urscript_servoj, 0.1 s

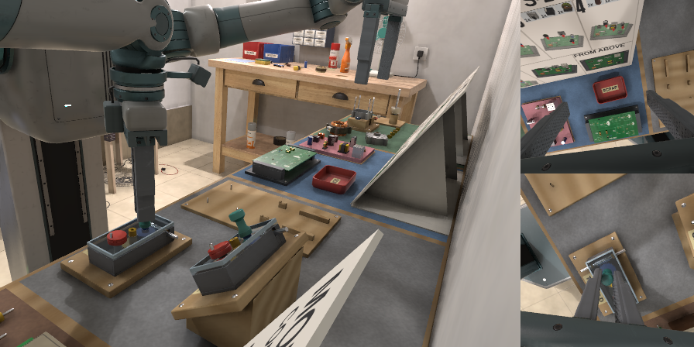R joints 99 35 -93 134 -83 87 -140, 418 -124 75, 0 0 -100, 86 -52 0, 18. L joints 111 52 -85 97 -74 110 -132, 574 345 261, 0 0 -100, 0 -100 0, 128. Torso joints 580. Camera 820 -436 342, -50 78 -38, 82 57 8
servoj([1.7233, 0.6190, -1.6165, 2.3473, -1.4510, 1.5148, -2.4453]) # right
rq_move(218) # right
servoj([1.9327, 0.9126, -1.4763, 1.6980, -1.2906, 1.9124, -2.2967]) # left
rq_move(0) # left
set_torso([0.580])

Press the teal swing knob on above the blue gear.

servoj([1.7200, 0.6198, -1.6182, 2.3496, -1.4557, 1.5142, -2.4439]) # right
rq_move(182) # right
